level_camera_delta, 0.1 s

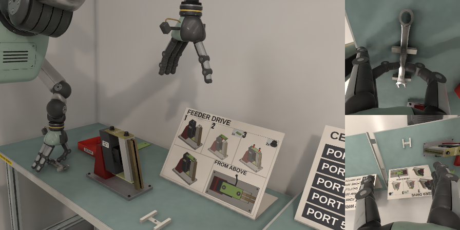R 45 127 856, 0 100 0, -71 0 70, 126, tips 0 -75 145, 23 74 147, 0 74 147, -23 74 147. L -454 585 1205, -4 100 -4, 66 6 75, 7, tips 0 13 129, 23 -84 143, 0 -12 130, -23 -89 140. Base. Camera 598, 2 28 96, 100 -6 0

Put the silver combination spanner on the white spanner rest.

L500500500500500500499t500501500i500499500m500499501r500500500 B500500500
